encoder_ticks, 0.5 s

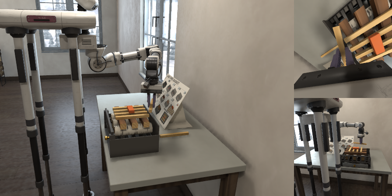R joints -4 99 88 115 81 88 0, 499 -360 983, 1 0 -100, -93 36 -1, 15. Torso joints 676. Base. Camera 169 -1500 1424, 24 92 -32, 97 -25 2
2005,3180,3052,3359,2970,3045,2045,15,676,0,0,2048

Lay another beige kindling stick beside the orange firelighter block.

1970,3186,3059,3489,2971,3015,1716,7,676,0,0,2048
